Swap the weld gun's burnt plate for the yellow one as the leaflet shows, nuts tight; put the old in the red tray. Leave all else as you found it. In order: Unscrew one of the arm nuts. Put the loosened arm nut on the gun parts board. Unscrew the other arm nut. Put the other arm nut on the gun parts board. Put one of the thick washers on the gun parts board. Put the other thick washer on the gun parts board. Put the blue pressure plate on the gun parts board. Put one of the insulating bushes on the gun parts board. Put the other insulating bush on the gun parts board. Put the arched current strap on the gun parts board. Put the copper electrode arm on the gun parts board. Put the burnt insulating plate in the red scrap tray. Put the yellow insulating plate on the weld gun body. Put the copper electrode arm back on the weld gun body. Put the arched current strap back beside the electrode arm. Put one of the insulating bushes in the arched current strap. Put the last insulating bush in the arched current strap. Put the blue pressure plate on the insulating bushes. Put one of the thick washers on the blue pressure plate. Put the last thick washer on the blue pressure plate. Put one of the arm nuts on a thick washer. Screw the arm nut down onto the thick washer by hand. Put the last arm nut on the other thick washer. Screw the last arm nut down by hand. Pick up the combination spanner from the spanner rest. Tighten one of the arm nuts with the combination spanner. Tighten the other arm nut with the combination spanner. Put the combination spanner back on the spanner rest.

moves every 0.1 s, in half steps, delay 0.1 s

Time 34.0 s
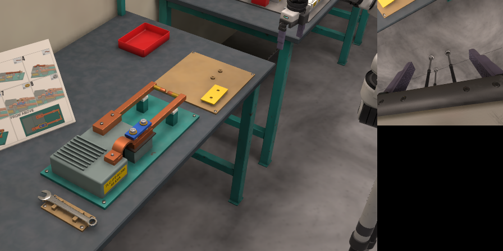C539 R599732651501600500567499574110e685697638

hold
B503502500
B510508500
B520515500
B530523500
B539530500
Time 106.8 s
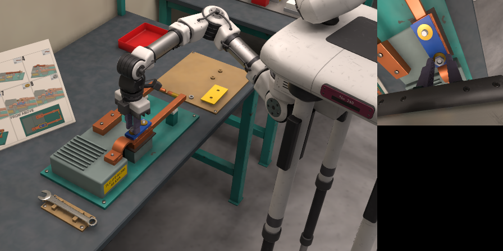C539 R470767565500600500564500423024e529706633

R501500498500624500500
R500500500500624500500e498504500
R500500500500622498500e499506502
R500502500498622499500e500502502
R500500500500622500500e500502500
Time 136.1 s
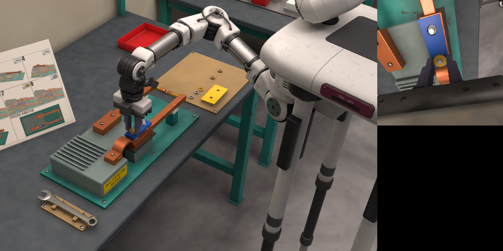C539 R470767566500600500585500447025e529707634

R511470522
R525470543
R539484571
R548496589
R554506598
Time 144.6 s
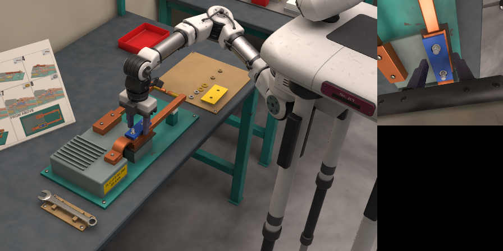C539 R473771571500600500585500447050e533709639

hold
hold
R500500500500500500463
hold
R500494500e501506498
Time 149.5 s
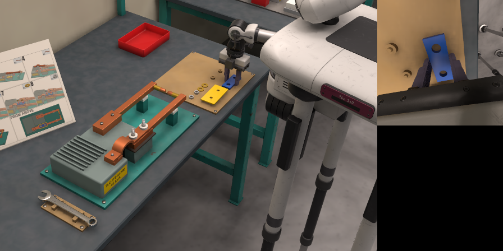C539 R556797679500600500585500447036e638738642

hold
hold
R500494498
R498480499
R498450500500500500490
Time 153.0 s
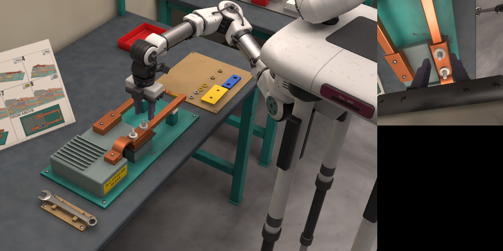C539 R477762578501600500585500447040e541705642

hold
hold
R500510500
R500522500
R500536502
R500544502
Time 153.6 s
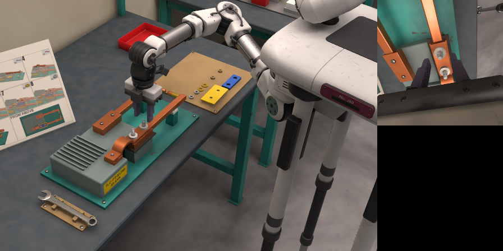C539 R477764577500600500585500447040e540706642

R500542500
R500532500
R500518500
hold
hold
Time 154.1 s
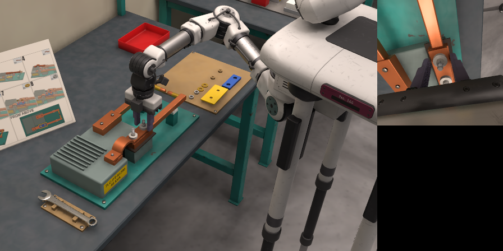C539 R477773577500600500585500447040e539710643

R500500500500500500460
hold
hold
hold
hold
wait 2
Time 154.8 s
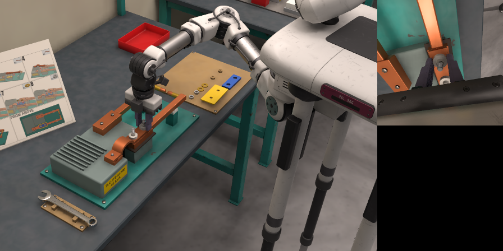C539 R477773577500600500585500447027e539710643

R500492500
R500482500
R500470500
R500462500
R500462500
R503468503
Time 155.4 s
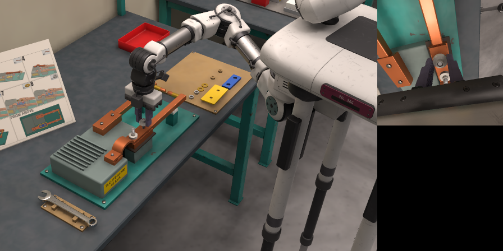C539 R477768577500600500585500447027e540708642

R510470518
R522472540
R538484567
R547498587
R552504597
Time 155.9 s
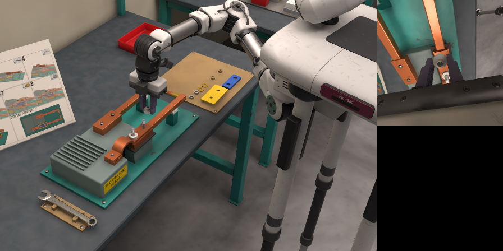C539 R481761585500600500585500447027e548705646

R554506596
R554506596500500500500
R554506596
R552506597
R552504597
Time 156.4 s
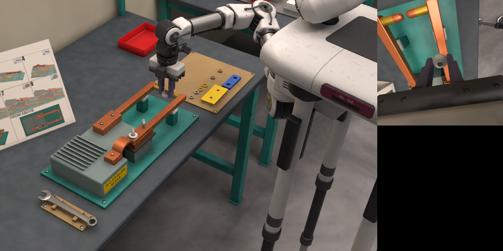C539 R495762610499600500585500447027e573710655

R554504596
R554504596
R554506596
R552506597
R552506597
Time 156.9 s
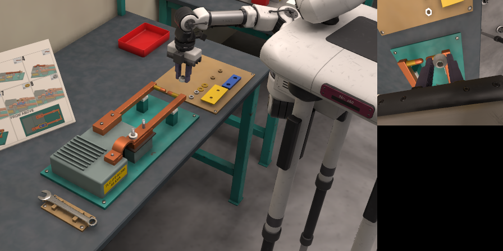C539 R509763634500600499585500447027e596716656

R553506594
R554504596
R554504596
R551512595
R551522593
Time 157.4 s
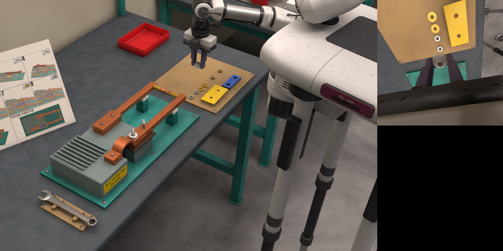C539 R523764659500600499585500447027e611720654

R547542584
R539564571
R528588549
R515598529
R507594513
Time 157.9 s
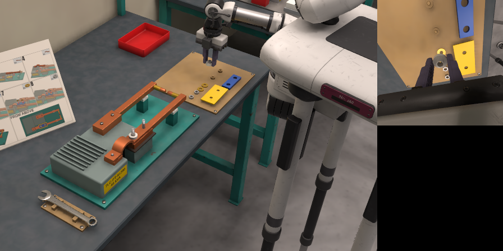C539 R533777678500600499585499447027e619728652

R501580504
R500556500
R500534498
R500520500e500516500
R500516500e500516498
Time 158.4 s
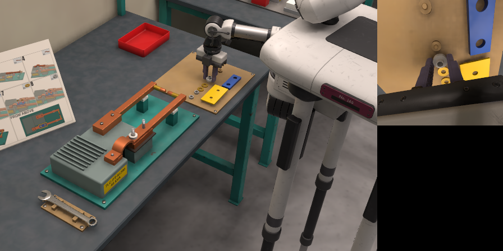C539 R534795680500600499585500447027e620737652

hold
hold
hold
R500506500500500500513
hold
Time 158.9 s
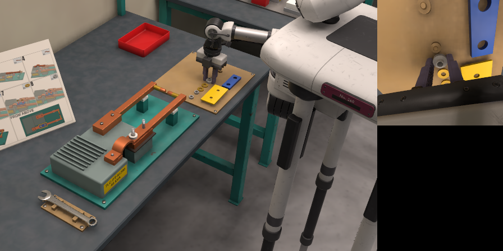C539 R534797680500600499585500447027e620738652

hold
hold
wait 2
R500502500
R500498500
R500490500
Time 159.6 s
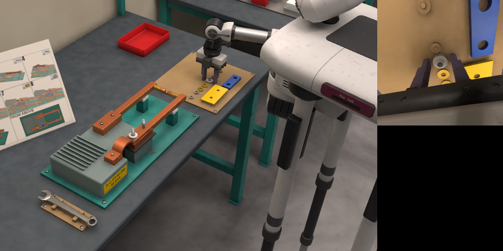C539 R534797680500600500585500447040e620739652

R500476500
R498460499
R498432499
R498408499
R493394489
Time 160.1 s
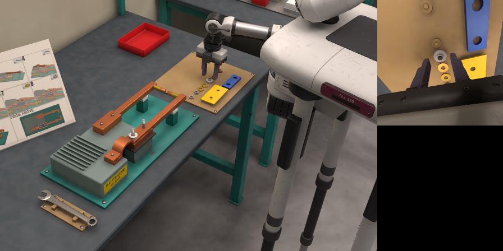C539 R534789680500600500585500447040e620734652

R486396477
R474412453
R463432433e477444499
R453458415e471442499
R447478408e464456502
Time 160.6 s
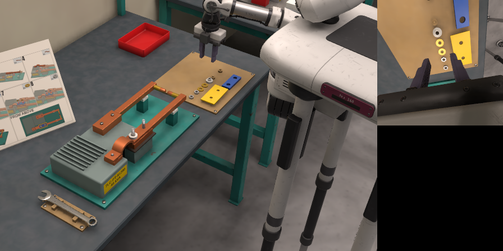C539 R529765671500600500585500447040e617720652

R444494404e457474508
R444500402
R446500402
R446500402
R444500402
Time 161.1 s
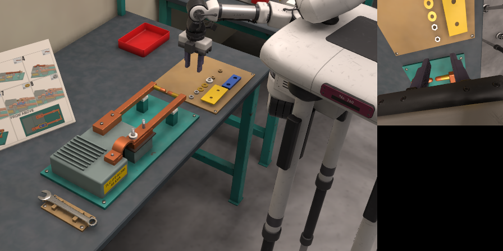C539 R515762647500600500585500447040e605712654

R446500402
R446500402e417502507
R446500402
R444500404
R446500404
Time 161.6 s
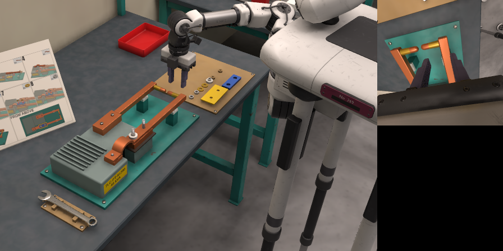C539 R501762621500600500585500447040e585710656

R446500402
R446500402
R444498402
R446498402
R446498402
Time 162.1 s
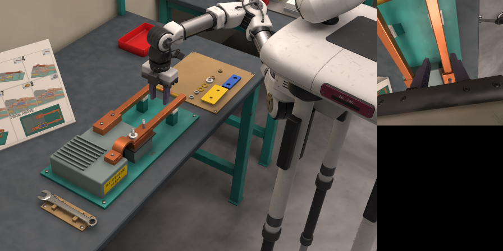C539 R487762597500600500585500447040e560705650

R446500404
R446500404e408510452
R449498407e412516449
R460500427e434510456
R472500451
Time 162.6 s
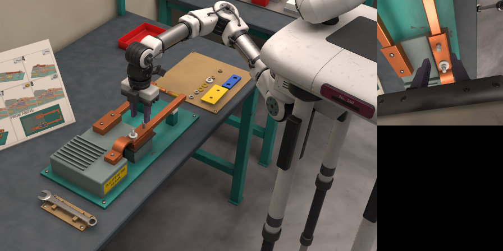C539 R473762572500600500585500447040e535705638

R486500477
hold
hold
hold
hold
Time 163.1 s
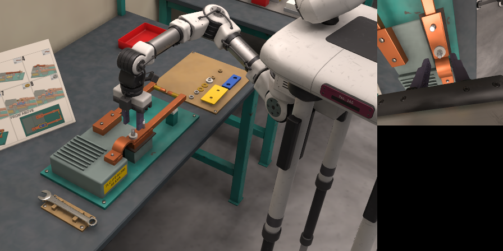C539 R470762565500600500585500447040e529705633

R500510500
R500522500
R500538500
R500546502
R500544502
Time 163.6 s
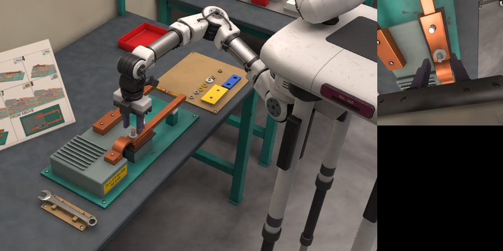C539 R470768565500600500585500447040e529707634

R498532500
R500518500
R500506500
hold
R500500500500500500460
hold
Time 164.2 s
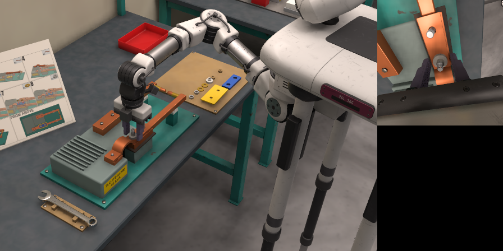C539 R470773566500600500585500447040e528710634

hold
hold
hold
hold
R500498500
R500492500
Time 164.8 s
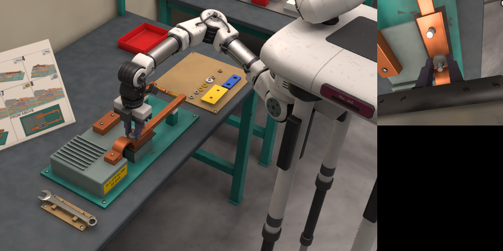C539 R470773566500600500585500447027e528710634

R500482500
R500470500
R500462500
R500462500
R503468503
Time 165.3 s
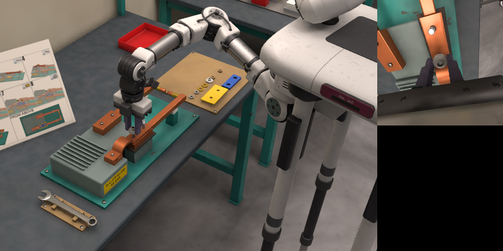C539 R470767566500600500585500447027e529707634

R513470520
R525472543
R539482571
R550496591
R554504598
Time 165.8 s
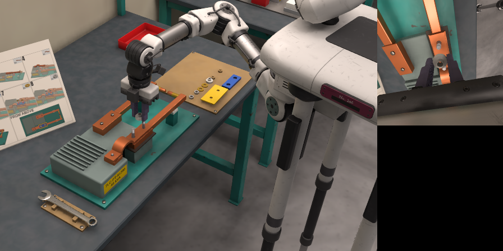C539 R476760576499600500585501447027e537704639

R557506600500500498500
R557506600
R557506600
R557504600
R557504600
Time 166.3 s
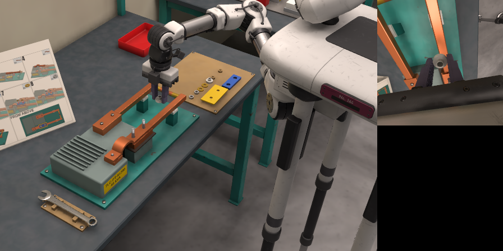C539 R490762602500600499585500447027e562708652

R557504600
R555504600
R555504600
R557504602
R557504600
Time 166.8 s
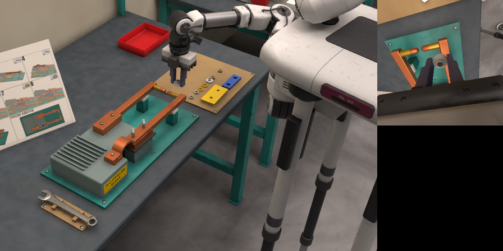C539 R505763627500600499585500447027e587714657

R557504600
R557506600
R557506600
R557504600
R557504600
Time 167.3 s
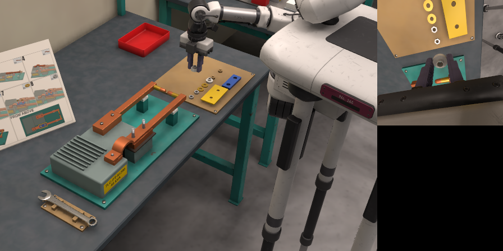C539 R519764653500600499585500447027e607719655

R557504600
R557504600
R557508600502500500500
R554516598
R550538589
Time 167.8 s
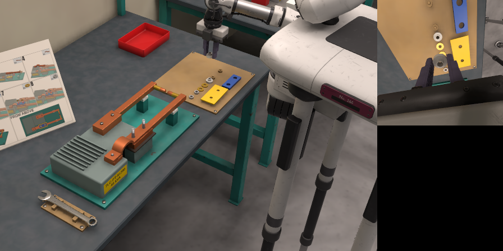C539 R534766679500600499585499447027e618722652

R543562578
R531586554
R518600533
R508598515
R503584505
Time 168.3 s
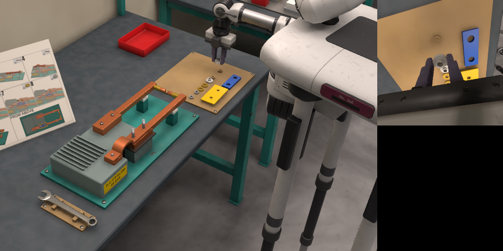C539 R542785693500600499585499447027e622731651

R500558500
R500536498
R500522498
R500516500
hold
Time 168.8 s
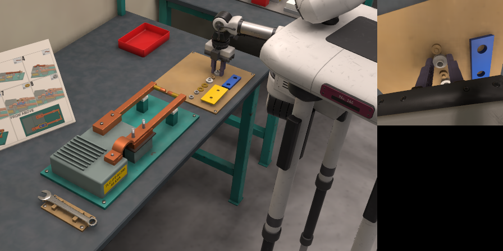C539 R543797693500600499585500447027e622738651

hold
R500506500500500500513
hold
hold
hold
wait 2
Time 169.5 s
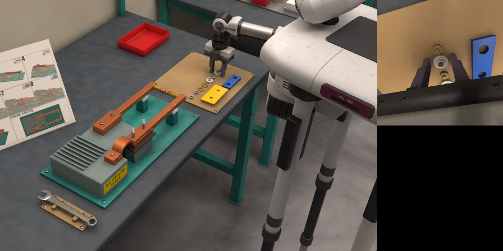C539 R542797693500600500585500447039e622738651

R502500500
R502496500
R500484500
R500468498
R498446499500500500510e499480502
R500416500
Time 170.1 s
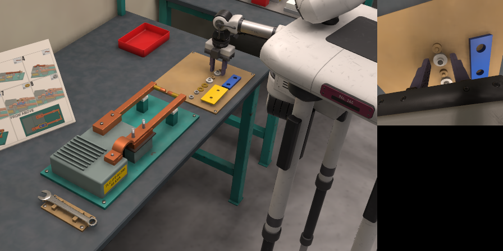C539 R542794693500600500585500447040e622737651

R494396493
R489390480
R476402458
R462422437e489442496
R452448417e485438495
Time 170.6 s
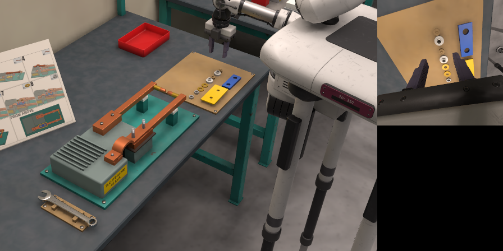C539 R540770689500600500585500447050e621725651

R446474404
R443492398
R443500398
R441500399
R441500399
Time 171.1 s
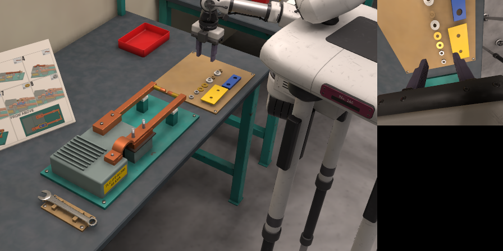C539 R527763666500600500585500447050e615715652

R441500399
R443500398
R443500398
R443500398
R443500398498500500500e418500509
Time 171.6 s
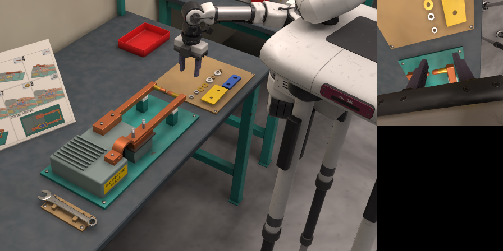C539 R512763640500600500585500447050e600711655

R443500398e409502505
R441500399
R441500399
R443500396
R443500396
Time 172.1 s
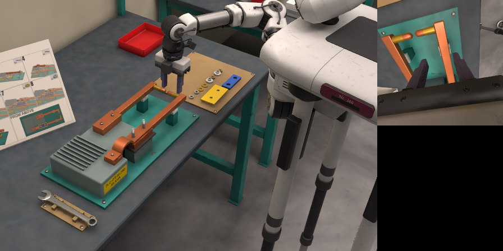C539 R497763614500600500585500447050e577708655

R443498398
R443498398
R443498398
R443500398
R443500398e402510449
